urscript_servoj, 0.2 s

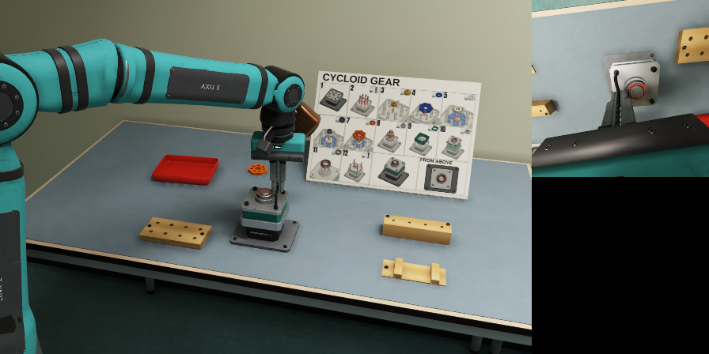R joints 41 5 103 0 72 -43, 540 -421 135, 0 0 -100, -2 100 0, 4. Camera -499 -557 749, 86 14 -49, 15 -99 -1
servoj([0.7207, 0.0909, 1.7907, -0.0017, 1.2587, -0.7435])
rq_move(246)

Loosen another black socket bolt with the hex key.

servoj([0.7133, 0.0846, 1.7992, -0.0021, 1.2573, -0.9260])
rq_move(255)
